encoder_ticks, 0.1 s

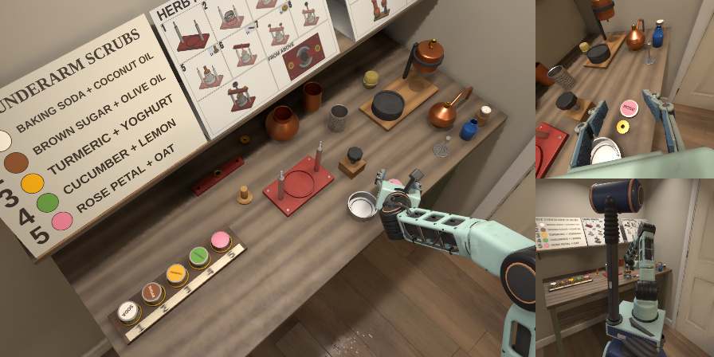R joints -15 34 23 109 -106 40 -55, 642 241 80, 80 -6 -60, -7 -100 0, 77. Torso joints 255. Base. Camera -103 410 1174, 51 14 -85, 26 -97 0
1879,2433,2313,3288,843,2505,1419,77,255,0,0,2048

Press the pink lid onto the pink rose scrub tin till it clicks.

1878,2433,2313,3288,842,2506,1420,77,255,0,0,2048
